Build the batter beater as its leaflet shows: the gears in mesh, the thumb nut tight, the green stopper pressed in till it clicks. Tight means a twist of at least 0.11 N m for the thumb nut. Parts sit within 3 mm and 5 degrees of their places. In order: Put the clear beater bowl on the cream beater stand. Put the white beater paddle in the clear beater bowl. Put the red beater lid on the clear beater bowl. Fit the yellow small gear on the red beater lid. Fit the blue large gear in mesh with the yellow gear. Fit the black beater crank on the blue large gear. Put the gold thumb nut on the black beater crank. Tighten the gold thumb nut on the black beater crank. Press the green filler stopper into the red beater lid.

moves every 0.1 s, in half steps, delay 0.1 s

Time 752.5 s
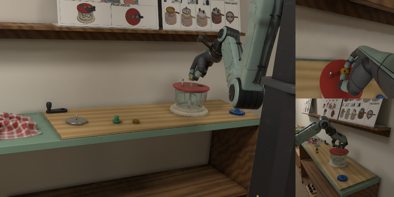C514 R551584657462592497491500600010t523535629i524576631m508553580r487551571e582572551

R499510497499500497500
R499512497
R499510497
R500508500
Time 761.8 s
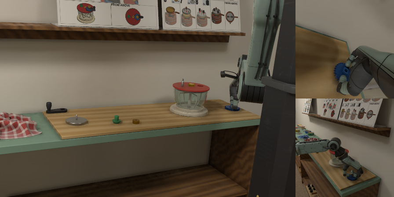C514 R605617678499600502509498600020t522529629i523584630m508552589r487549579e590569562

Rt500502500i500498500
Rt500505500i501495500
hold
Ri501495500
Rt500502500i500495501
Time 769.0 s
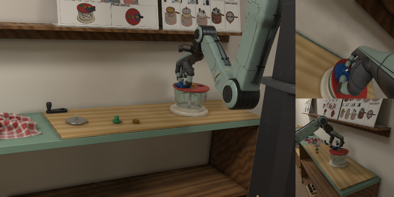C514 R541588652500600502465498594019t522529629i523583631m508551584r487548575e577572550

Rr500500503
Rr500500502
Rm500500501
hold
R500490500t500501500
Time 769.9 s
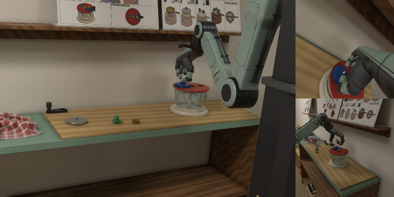C514 R538583651500600503464497593019t522529629i523583631m508552589r487548580e576572552

R414510471508480496500
R400520469511474495500
R395524470512470493500
R392522471512468493500
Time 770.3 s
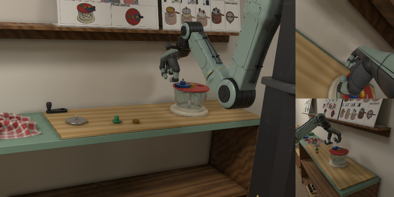C514 R519586646503599510449493586019t522530629i523583631m508552589r487548580e572572549

R391520473511468495500
R392518474512466496500
R397518474513464494500
R402520473513462494500
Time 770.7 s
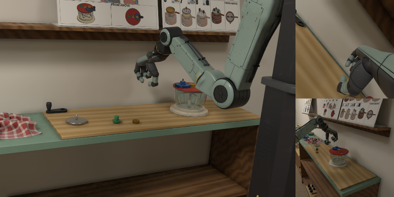C514 R495590640505598520429490569019t522530629i523583631m508552589r487548580e566571549

R404520474513462494500
R402518473513462494500
R397518474513462494500
R396520476515462496500
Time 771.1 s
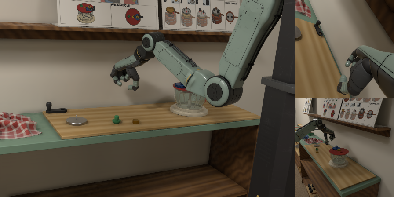C514 R473594634504595531412489545019t522530629i523583631m508552589r487548580e559569551

R400520476516462494500
R401516475514462493500
R401510472513462494500
R398510473512464496500
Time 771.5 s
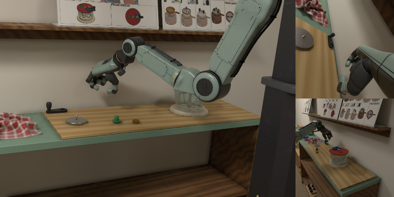C514 R451598628499591541402491518019t522530629i523583631m508552589r487548580e549565554

R396512479512464496500
R394514479511466495500
R394516479511468495500
R399516478511472495500
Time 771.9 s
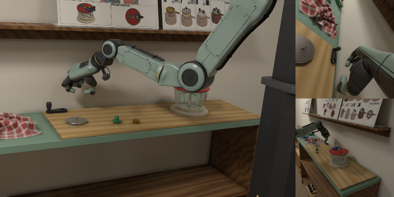C514 R428601623492587548400496491019t522530629i523583631m508552589r487548580e534557558

R408516479508476498500
R417516480506480499500
R437518487506484499500
R455518489504490501500
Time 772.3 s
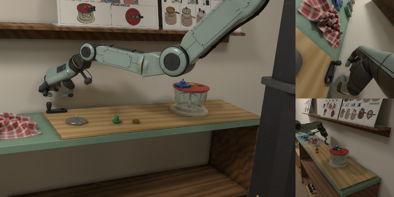C514 R408605618487584552403501475019t522530629i523583631m508552589r487548580e520546561

R478514493502494501500
hold
hold
hold
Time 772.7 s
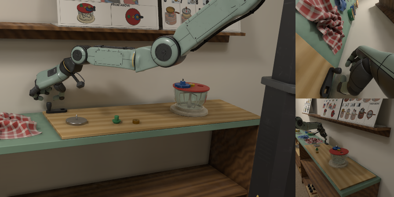C514 R404607617485584553404501471019t522530629i523583631m508552589r487548580e517543562

R501500503
hold
R500506500
R505520496
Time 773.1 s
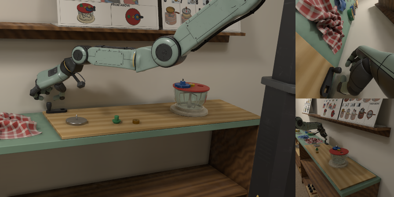C514 R404607617485584553404501471019t522530629i523583631m508552589r487548580e517543562

R507530497
R506532499
R503522499
hold
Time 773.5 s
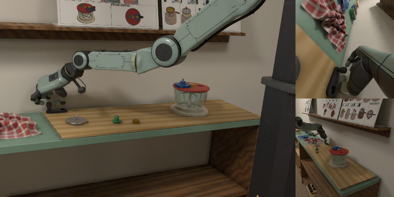C514 R405613616485584553404501471019t522530629i523583631m508552589r487548580e517543562

hold
Rt500501500i500498500
Rt500505500i501494500
R500500500498500499500
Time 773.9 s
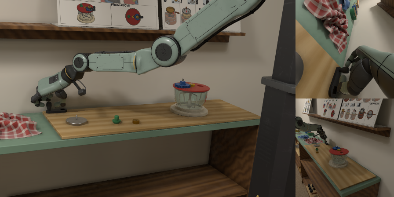C514 R405614616485584553404501471018t522530629i523582631m508552589r487548580e517543562

Ri501494500
Ri501494500
Rt500502500i501494500
Rt500502500i501494500
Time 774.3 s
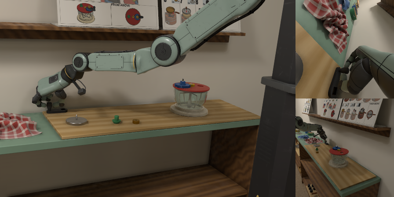C514 R405614616485584552404501471010t522535629i524575631m508552589r487548580e517543562

Rt500500499i500498499
Rt500504497i500496497m500500498r500500498
Rt501508496i501494495m500499496r500500496
Rt501508497i501493496
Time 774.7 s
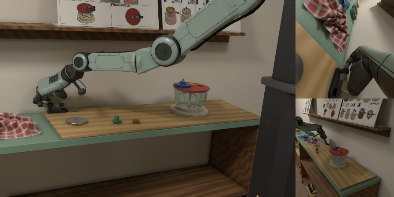C514 R405614616485584552404501471007t522536628i524572630m508552588r487548579e517543562

Rt501508497i502491496m500500496r500500496
Rm500500496r500500497
Rm500500496r500500497
Rm500500496r500501497
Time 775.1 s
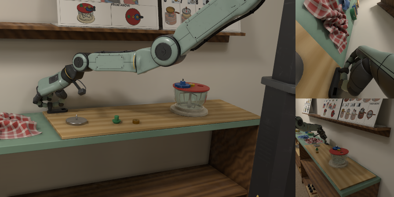C514 R405614616485584552404501471006t522537628i525572630m508552583r487548574e517543562

R502498501
R511486502m500500496r500501497
R526472505502502501500
R545468511m500501498r500501497
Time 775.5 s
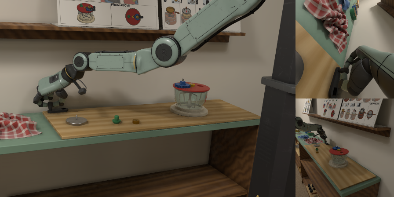C514 R407612617485584552404501471006t523537628i525572630m508552578r487550570e521546561

R562472515503504499500
R570474518504506498500m500502499r500502499
R583478520504508498500
R596480521507508497500
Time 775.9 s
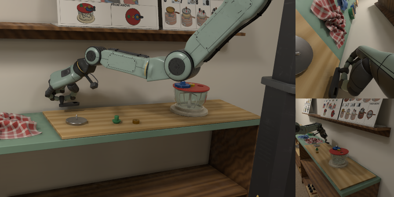C514 R418606619486583554404501474006t523537628i525572630m508553576r487551568e530555559

R609478525507510497500
R612470527507512497500
R612466527508514496500
R613464525509514497500
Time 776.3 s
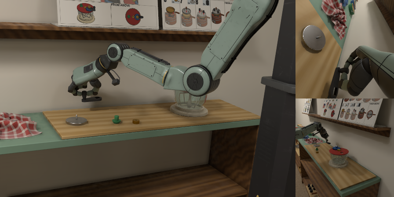C514 R444599625491580559402503481007t523537628i525572630m508554576r487552568e551566552

R611462529509514497500
R610462533509514494500
R610460533509514494500
R615460534508514496500
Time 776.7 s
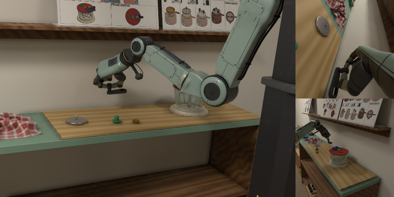C514 R468591632499576565401506491007t523537628i525572630m508554576r487552568e563571547

R616462532508514496500
R614466531508512496500
R614468531508512496500
R614468531508512496500
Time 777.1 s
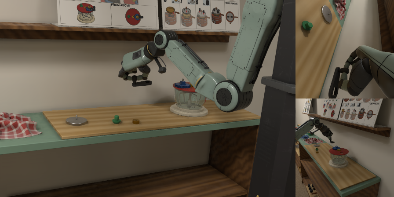C514 R494583639506572569400508500007t523537628i525572630m508554576r487552568e573573542

R614472531507510497500
R614476528507508497500
R595488523504506498500
R568502514
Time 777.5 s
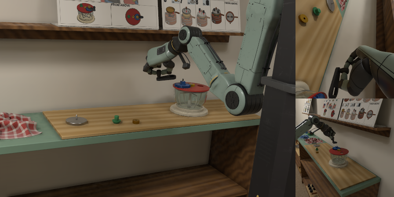C514 R518577645510569572401508506007t523537628i525572630m508554576r487552568e579574538

R536506507
R512504503
hold
R500500500501502498500
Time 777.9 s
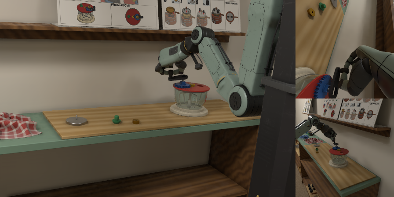C514 R525578646511569572401509507007t523537628i525572630m508554576r487552568e580574537

hold
hold
R496506499
R494512498503500499500
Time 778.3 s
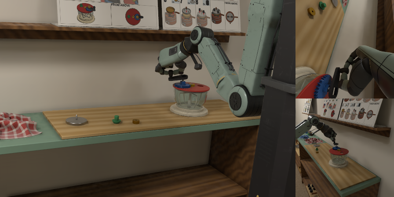C514 R525578646512568572401509508007t523537628i525572630m508554576r487552568e580574537

R497514498
R498512499502500501500
R498508499
R500504500500498500500
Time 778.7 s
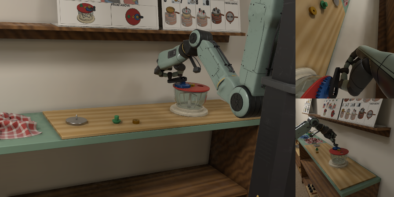C514 R524581646512568573401509508007t523537628i525572630m508554576r487552568e581574535

R500502500500494500500
R502502501498492499500
R504502501497492498500
R503500502494492501500
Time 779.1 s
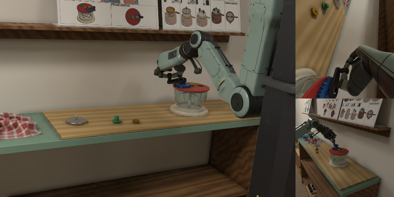C514 R524581646509568573401510504007t523537628i525572630m508554576r487552568e581574536

R503498502491494503500
R504496505486498507500
R501498506482500509500
R501500506480502508500
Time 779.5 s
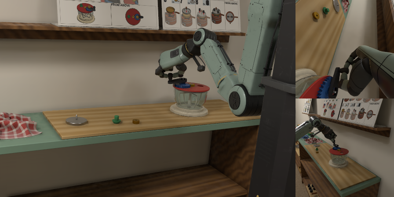C514 R525581646504574567400506500007t523537628i525572630m508554576r487552568e579574540

R501498506482504509500
R499500504484504509500
R501500503489502505500
hold
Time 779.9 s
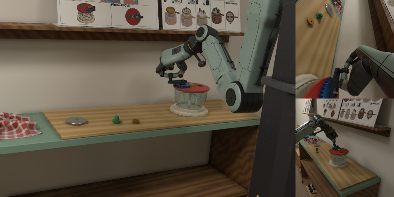C514 R525581647501582557400500502006t523537628i525571630m508554576r487552568e578573545

R500500500
hold
Rt501506498i501493498
Rt500502499i500497499
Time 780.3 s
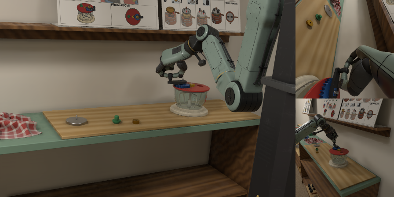C514 R525581647501583556400499502006t523537628i525571630m508554576r487552568e578573546

Rt500499500i500500499
Ri500500499
Ri500500499
Rt500499499i500500499
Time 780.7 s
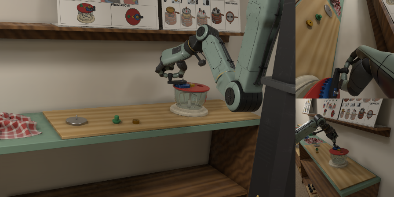C514 R525581647500583556400499502009t522536629i524573631m508554576r487552568e578573546

Rt500497500i500502499
Rt500492502i499509500m500499504r500499503
Rt500492501i499510500m500500507r500499506
Rt500497499i499506500m500500507r500499506
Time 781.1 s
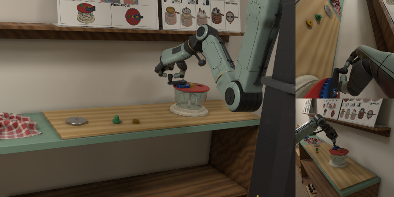C514 R525581647500583556400499502020t522528630i524581630m508553580r487551571e578573546

Rt500502499m500500507r500499506
Rm500499506r500498505
Rm500499505r500498504
Rr500499503
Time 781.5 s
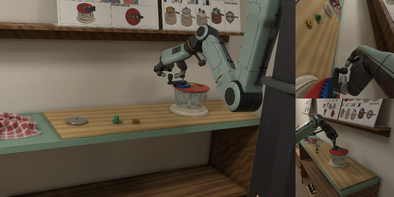C514 R525581647501583556400500502018t522530629i523583630m508552589r487548579e578573546

hold
R500496500t500499500i500501500
R500480500
R501462498t500498500i499502500
R499464487497502501500t500498500
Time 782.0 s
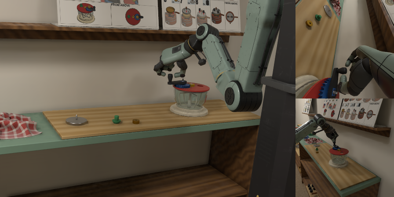C514 R525578647500582557400499502019t522529629i523583630m508552589r487548580e578573548

R491482470493506503500
R475514447486510503500
R462542431481512504500
R451558429474516507500
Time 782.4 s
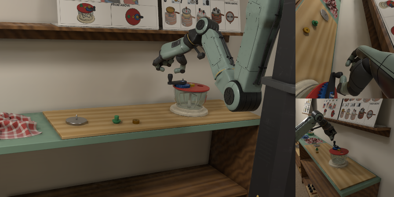C514 R521577638502587550400498507021t522528629i522585630m508552589r487548580e578573542

R445562434470520509500
R444568441468520508500
R442570442468520508500
R444570441467520509500
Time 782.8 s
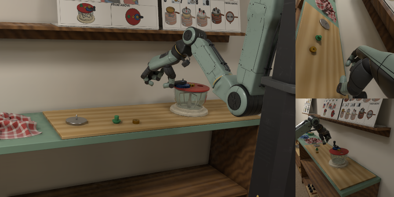C514 R509592624503596529403496523022t522528629i522585630m508552589r487548580e579574537

R445568439469520510500
R444568436473518508500
R447568436476516508500
R460558449481512507500
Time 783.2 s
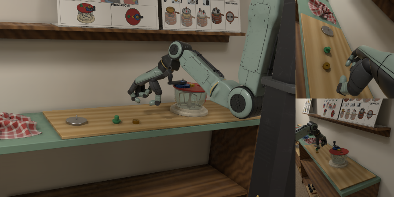C514 R497607610501600507407498538022t522528629i522585630m508552589r487548580e580574533

R476544467489506505500
R488524485495502504500
hold
hold
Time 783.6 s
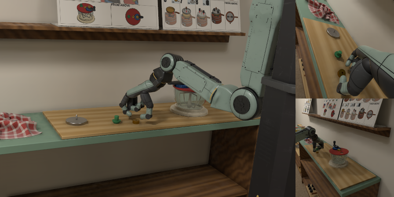C514 R492615603498600499409499542022t522528629i522585630m508552589r487548580e581574532

R502498501500500500500
R500500500
R500502500
R503510499
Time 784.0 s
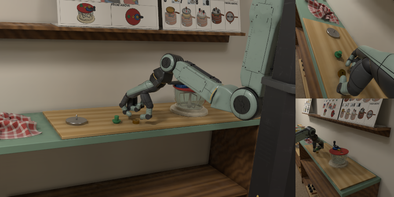C514 R492615603498600499409499542022t522528629i522585630m508552589r487548580e581574532

R505520496500502500500
R505522496
R503520499
hold
